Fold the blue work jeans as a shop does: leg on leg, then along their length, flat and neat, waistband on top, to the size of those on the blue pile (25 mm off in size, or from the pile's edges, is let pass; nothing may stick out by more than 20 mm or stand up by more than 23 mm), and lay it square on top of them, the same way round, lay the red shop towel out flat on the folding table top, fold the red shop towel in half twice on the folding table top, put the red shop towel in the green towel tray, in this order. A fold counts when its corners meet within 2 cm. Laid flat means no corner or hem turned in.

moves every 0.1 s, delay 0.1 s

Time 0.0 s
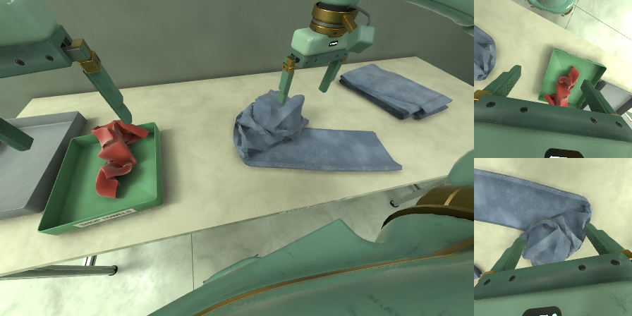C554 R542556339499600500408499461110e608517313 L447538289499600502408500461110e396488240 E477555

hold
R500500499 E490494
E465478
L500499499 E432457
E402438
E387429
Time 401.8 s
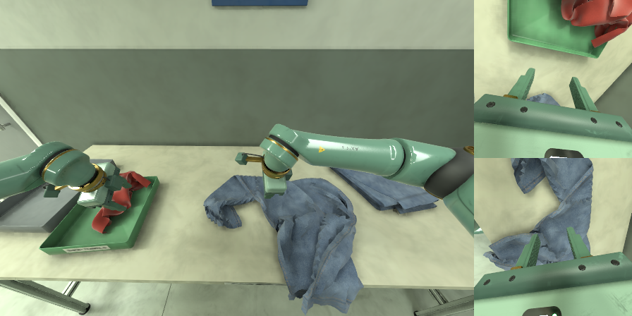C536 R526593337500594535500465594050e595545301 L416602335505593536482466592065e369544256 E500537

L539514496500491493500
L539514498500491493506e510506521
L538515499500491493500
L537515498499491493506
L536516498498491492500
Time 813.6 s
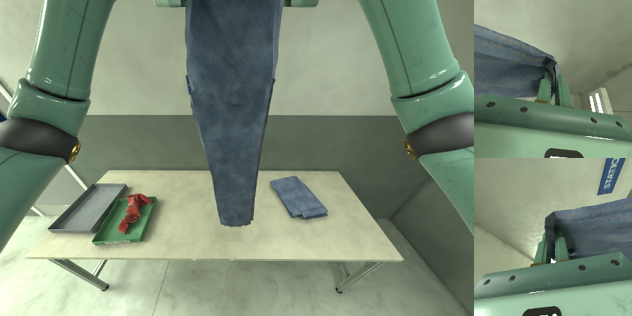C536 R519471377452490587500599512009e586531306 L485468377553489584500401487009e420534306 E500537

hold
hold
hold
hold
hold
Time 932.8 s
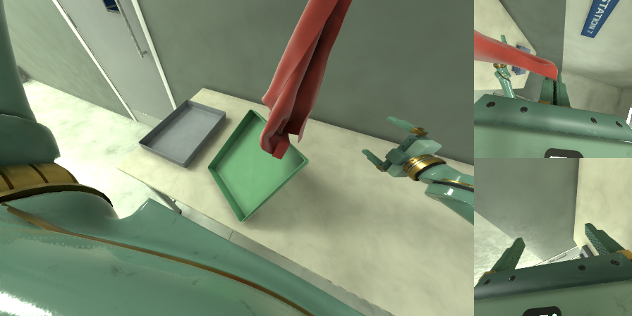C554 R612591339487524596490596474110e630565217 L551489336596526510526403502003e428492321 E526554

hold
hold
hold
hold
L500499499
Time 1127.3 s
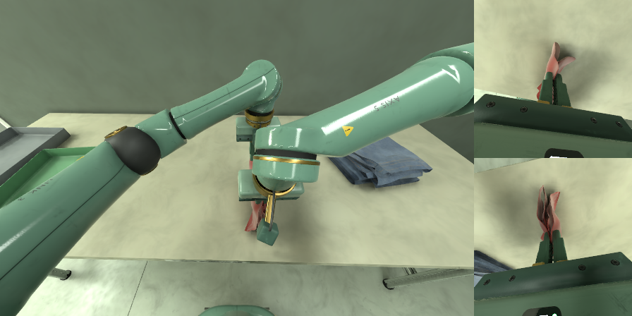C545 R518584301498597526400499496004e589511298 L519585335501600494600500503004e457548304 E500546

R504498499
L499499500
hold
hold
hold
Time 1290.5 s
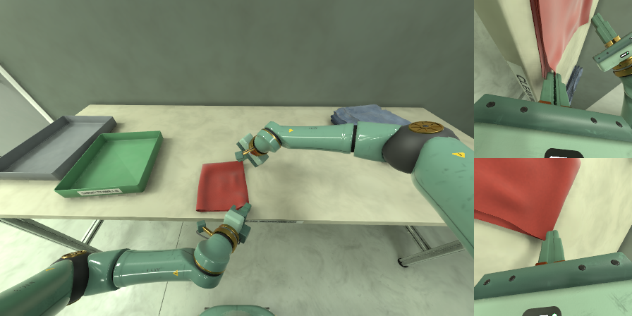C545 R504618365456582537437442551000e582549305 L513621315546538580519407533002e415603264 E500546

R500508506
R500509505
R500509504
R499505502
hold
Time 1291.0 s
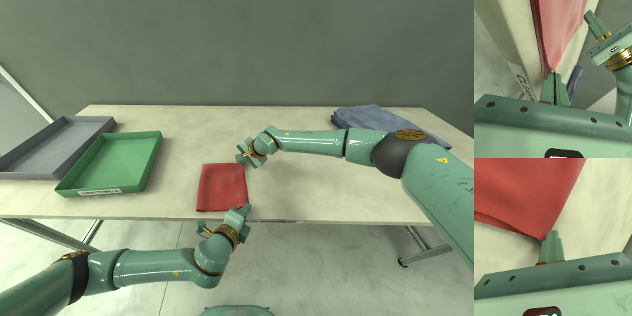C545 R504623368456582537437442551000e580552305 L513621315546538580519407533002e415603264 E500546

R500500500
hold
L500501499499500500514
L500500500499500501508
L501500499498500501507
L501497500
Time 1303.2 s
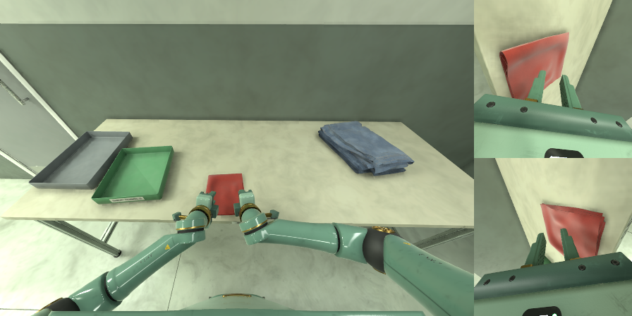C545 R506644336485558580511582443028e584600277 L479644337515557581510418556027e416611245 E500546

R496527501 L500523504
R497526501 L499522502
R498516500 L499514500
R500505500 L500505500
hold
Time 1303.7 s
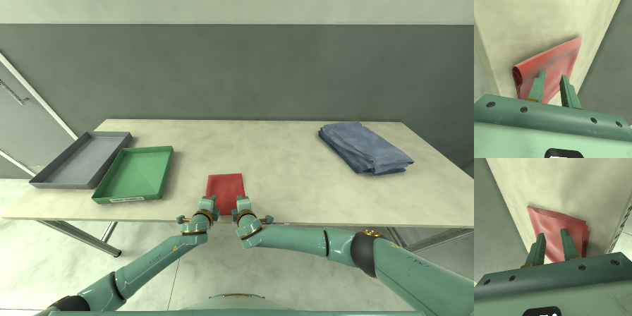C545 R504654337485558580511582443028e580601276 L479652339515557581510418556027e418612245 E500546

hold
R500500500
L499500499
R500501500 L499501499
R500502500 L499503500
R500503500 L500504500
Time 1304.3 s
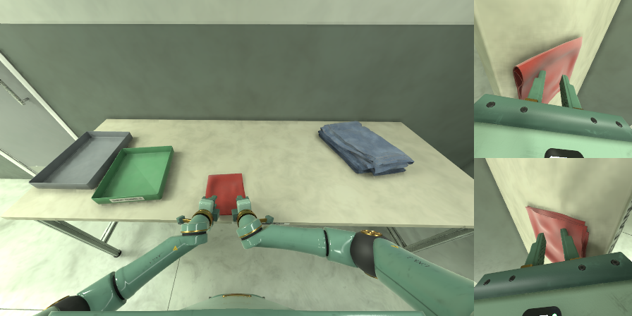C545 R504655337485558580511582443028e580602276 L478653339515557581510418556027e417612245 E500546

R500503500 L500504500
Re500498503
L500501500
hold
hold
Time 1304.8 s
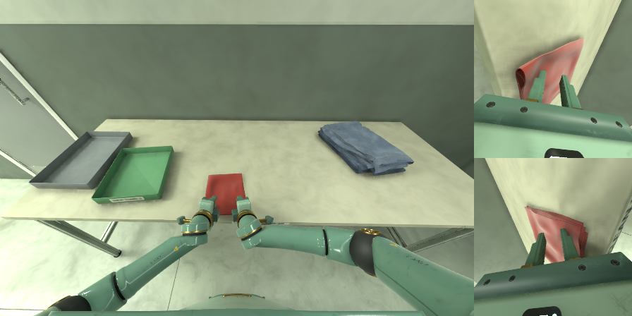C545 R504655337485558580511582443028e580601277 L478654339515556581510417556027e418612245 E500546

R500501498 L500502499
R500502497 L499502498
R501502496 L499502496
R501502495 L500502495
R501502495499500500500 L500502495
R500502494 L501502494
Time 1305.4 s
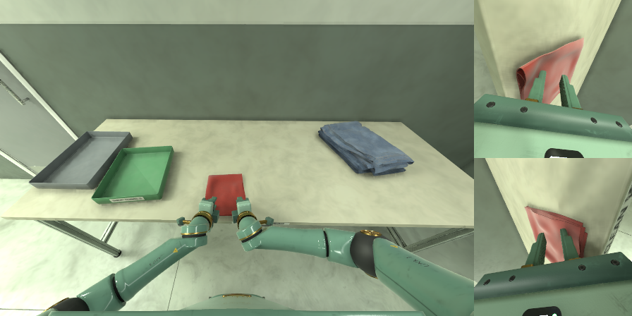C545 R504655336485557580511582444027e580602276 L478654338515556581510417555026e417612244 E500546

R500501494 L500502494
R500501494 L500502494
R500501493 L500502493
R500501493 L501502493
L500502495
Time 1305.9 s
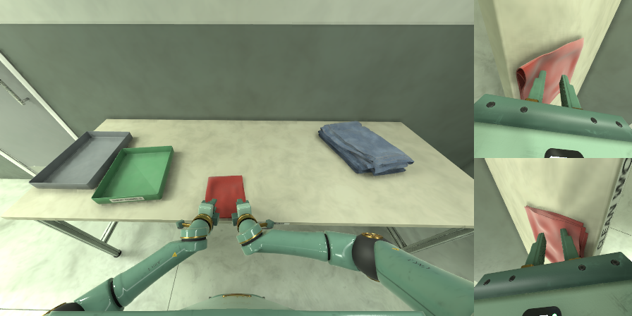C545 R504655333485558580511582443028e581603274 L479654335515556581510417555026e417612242 E500546

R500501498 L500502497
hold
hold
R501501497 L500502496
R501502494 L500502494
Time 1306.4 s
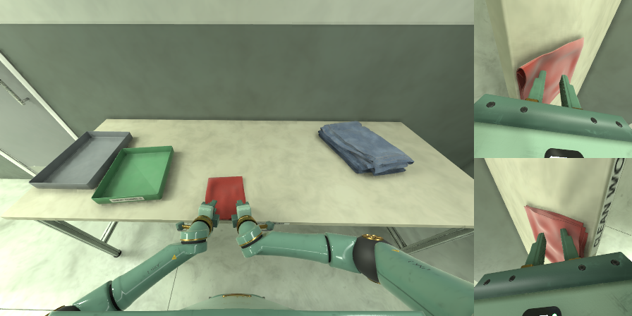C545 R504655332485558580511582443028e581603274 L479654334515556581510417555026e417612241 E500546

R501502492 L500502492
R500501492 L500502492
R500501492 L500502492
R500502493 L500502493e498499498
R501501493 L500503493
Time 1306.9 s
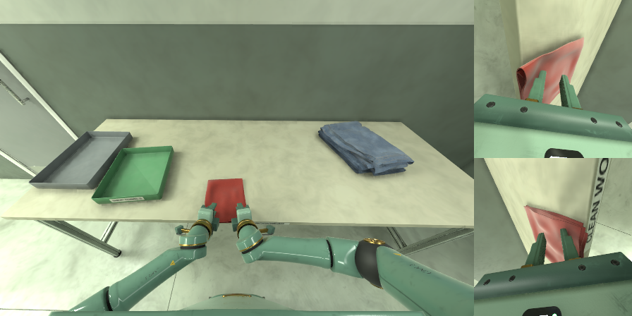C545 R504655328485558580511582443027e581604272 L479654330515556581510417555026e416612239 E500546

R501501492 L500502492
R501501492 L500502492
R500502492 L500502492
R500502493 L499502492
R500501493 L499502493
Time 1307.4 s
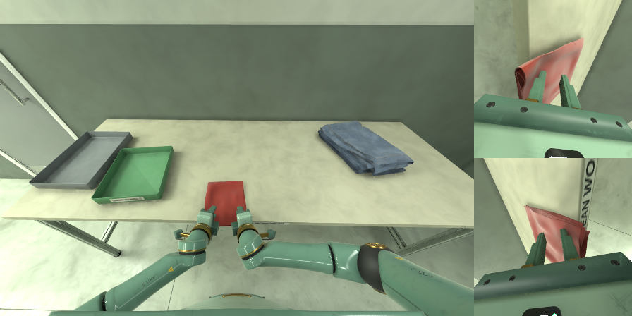C545 R504655325485558580511582443027e582605270 L479654327515556581510417555026e415612236 E500546

L499502495
hold
hold
hold
R499495498 L501495498498500501500
R499489496499500500503 L501489496498500501504
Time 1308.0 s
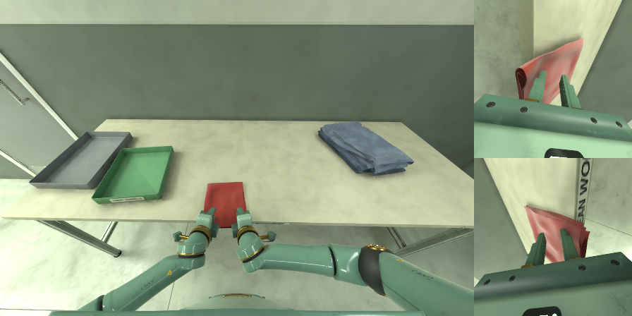C545 R505655324485558580511582443028e582605269 L479654326515556581510417556027e415612235 E500546

R500488493501500501500e504499499 L501488493500500500500
R501492489504500501503 L500492490503500499503
R503495485505500501500 L499495486505500499500
R504497483505500501503 L499497482505500499503
R504498482505500501500 L498497481505500499500
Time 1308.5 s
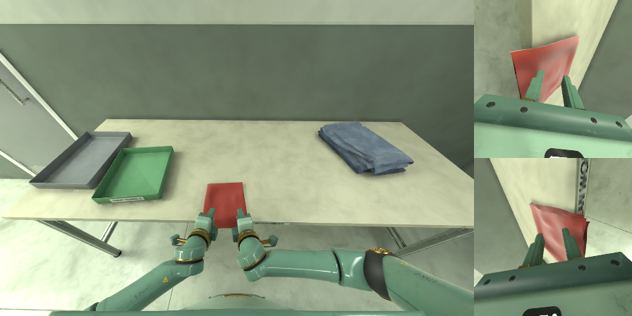C545 R505651318484554583510584447037e585606265 L479650320515554583509416553036e413611229 E500546

R503499482505500501503 L497499481505500499503
R504501482505500501500 L497501482505500499500
R505504484505500501504 L498504483505500499504
R505507488505500501500 L498506487505500500500
R503509493504500500503 L497509492504500500503
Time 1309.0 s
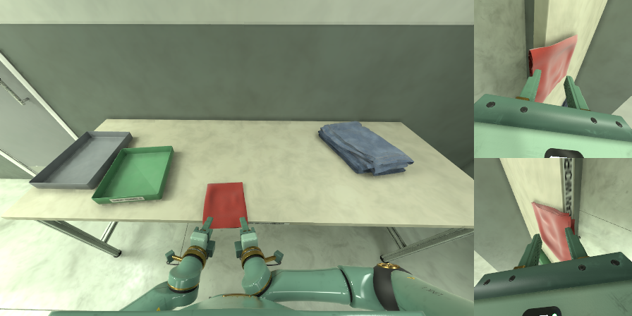C545 R508652309483546587508589455043e587608259 L478650311516546587508411545043e411610221 E500546

R503514497502500500500e497501500 L496513496e499499500
R502515500 L496515499501500500500
R501510501 L498510500
hold
hold
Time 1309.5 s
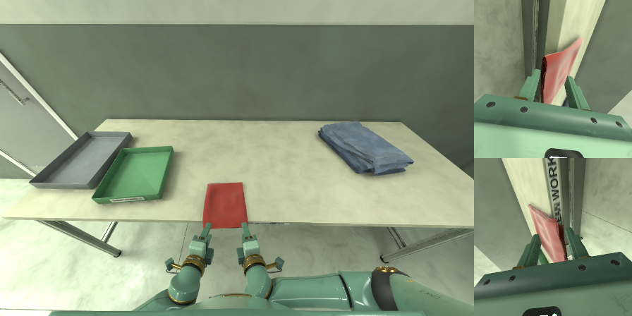C545 R509657308483543588508590457046e586609259 L476656309516543589508410542046e411610220 E500546

L499500500
hold
hold
R501504502501500500504 L499505502501500500506
R502508504 L499510505501500500509
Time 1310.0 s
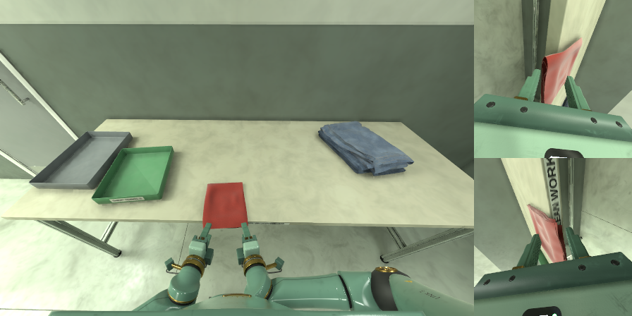C545 R509658308483543588508590457046e586609259 L476656309516543589508410542046e411610221 E500546

R501508506 L500509507
R500505508 L500506508
R500503509 L500505508
R500503509 L500503509500500499500
R499503511500500500505 L501503511
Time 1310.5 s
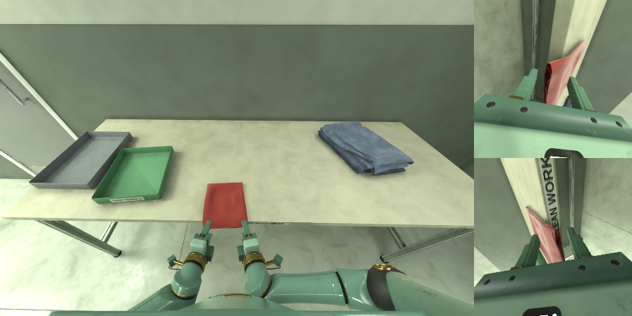C545 R509661312483543589508590458050e585608261 L476660313516542589508409541055e413611224 E500546

R498503512500500500503 L502503512500500500503
R498502513 L503502513
R498500513 L504500513
R499499509 L503499508
L501499503
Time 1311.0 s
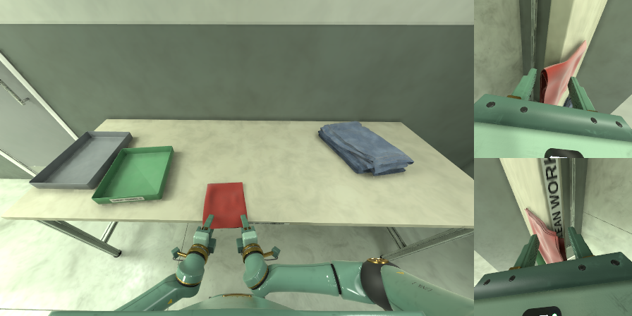C545 R508662319483543589508590458053e583608264 L477661320516542589508409541058e416612228 E500546

hold
hold
hold
hold
R498499499500500500495 L500497500500500500493
R496498499500500500490 L500495500500500500486
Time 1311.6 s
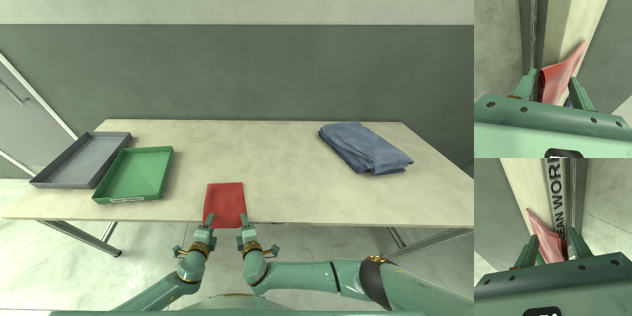C545 R508662319483543589508590458048e583608264 L477661320516542589508409541051e416612228 E500546

R496497498 L499494499
R498496498500501500494 L498495498500500500493
R499496498 L499496498
R499497498500500500493 L500496499501500500493
R500498498e501499503 L500496499
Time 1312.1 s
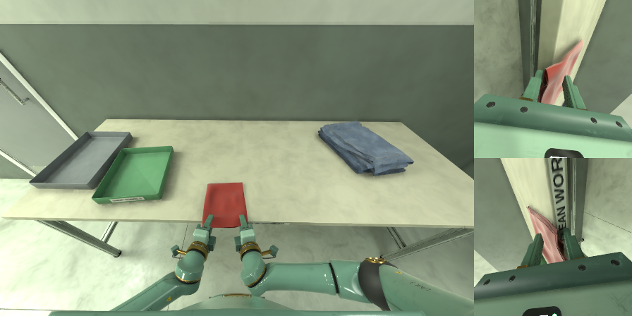C545 R506660318483543589508590458031e582608263 L477658319516542589508409541030e415612228 E500546

R501498498500500500494 L500497499500500500494
R500498499 L500498499
R500498498500500500493 L499499499500500500493
R500499498 L499500498
R501500499500500500494 L500500499500500500494
